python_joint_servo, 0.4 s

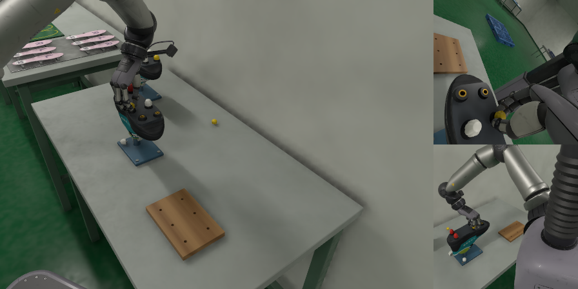R joints 137 33 14 95 148 87 17, 391 -259 185, 0 -1 -100, -100 5 0, 9, tips 13 28 105, 19 49 105, 5 51 105, -9 36 47. Torso joints 777. Base. Camera -194 -743 619, 73 31 -61, 40 -92 2
arm.servo_j([2.397, 0.582, 0.241, 1.665, 2.576, 1.518, 0.301])
arm.gripper.move(0.009)
arm.move_thumb(0.013, 0.028, 0.105)
arm.move_index(0.019, 0.049, 0.105)
arm.move_middle(0.005, 0.051, 0.105)
arm.move_ring(-0.009, 0.036, 0.047)
torso.move(0.777)
base.move(0.000, 0.000, 0.000)

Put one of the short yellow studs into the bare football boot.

arm.servo_j([2.495, 1.071, 0.329, 1.728, 2.595, 1.313, 1.233])
arm.gripper.move(0.000)
arm.move_thumb(0.014, 0.044, 0.099)
arm.move_index(0.018, 0.043, 0.102)
arm.move_middle(0.005, 0.040, 0.101)
base.move(0.000, 0.000, 0.001)
